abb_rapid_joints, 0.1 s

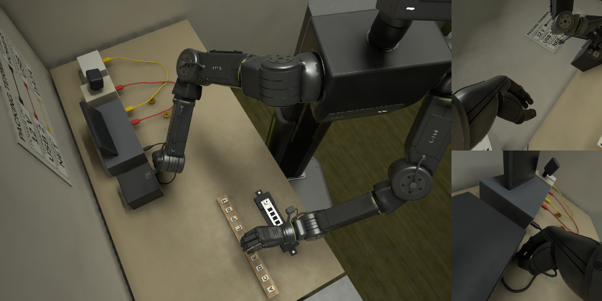R joints -56 32 26 94 24 -75 153, 11 -562 47, 16 -13 -98, -95 -30 -12, 6, tips 12 29 104, 20 47 106, 5 48 105, -9 36 47, -18 35 42. L joints 46 -13 -114 52 -127 -28 173, 332 -311 145, 17 -73 -66, 12 68 -73, 9, tips 13 -28 105, 18 -50 106, 3 -50 106, -10 -51 102, -23 -52 92. Torso joints 867. Base. Camera 501 -409 1198, -41 7 -91, 16 99 1
T_ROB_R: MoveAbsJ [-56.0,31.6,26.4,93.9,23.6,-74.6,153.4], vmax, fine, tool0;
T_ROB_R: g_MoveTo 6.0;
T_ROB_R: Set_thumb [12.2,29.1,104.1];
T_ROB_R: Set_index [20.0,47.3,105.9];
T_ROB_R: Set_middle [4.8,48.2,105.2];
T_ROB_R: Set_ring [-8.6,36.3,46.8];
T_ROB_R: Set_little [-18.1,35.1,42.4];
T_ROB_L: MoveAbsJ [46.0,-12.6,-114.2,51.8,-127.3,-28.0,173.3], vmax, fine, tool0;
T_ROB_L: g_MoveTo 9.2;
T_ROB_L: Set_thumb [12.6,-28.4,104.7];
T_ROB_L: Set_index [17.7,-50.0,105.8];
T_ROB_L: Set_middle [3.4,-50.5,105.6];
T_ROB_L: Set_ring [-10.5,-50.5,102.4];
T_ROB_L: Set_little [-23.4,-51.8,92.0];
Set_torso [867.1];
Set_base [0.0,0.0,0.0];

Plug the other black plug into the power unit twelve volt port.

T_ROB_R: MoveAbsJ [-55.8,31.8,26.5,93.6,23.6,-74.5,153.2], vmax, fine, tool0;
T_ROB_R: g_MoveTo 0.0;
T_ROB_R: Set_thumb [15.6,50.9,95.2];
T_ROB_R: Set_index [17.3,33.5,100.0];
T_ROB_R: Set_middle [4.8,40.0,101.6];
T_ROB_R: Set_ring [-8.8,36.5,46.7];
T_ROB_R: Set_little [-17.7,35.1,42.3];
T_ROB_L: MoveAbsJ [46.1,-12.7,-114.3,51.6,-127.3,-28.0,173.5], vmax, fine, tool0;
T_ROB_L: g_MoveTo 9.0;
T_ROB_L: Set_thumb [12.8,-28.4,104.7];
T_ROB_L: Set_index [17.6,-50.0,105.8];
T_ROB_L: Set_middle [3.4,-50.4,105.5];
T_ROB_L: Set_ring [-10.5,-50.4,102.4];
T_ROB_L: Set_little [-23.3,-51.8,92.0];
Set_base [0.1,0.0,0.0];
